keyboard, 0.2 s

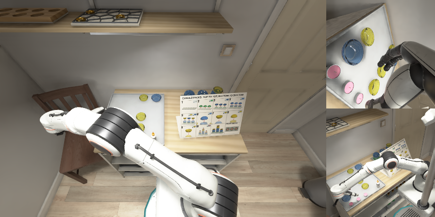R -322 701 430, 63 78 -7, -1 10 100, 97, tips 21 7 177, 34 126 178, 9 126 178, -14 57 94, -30 55 85. Base. Head 0 50. Camera 828, 0 77 64, 100 0 0

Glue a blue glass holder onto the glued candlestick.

> a9 f3 w5 i3 e5 j5
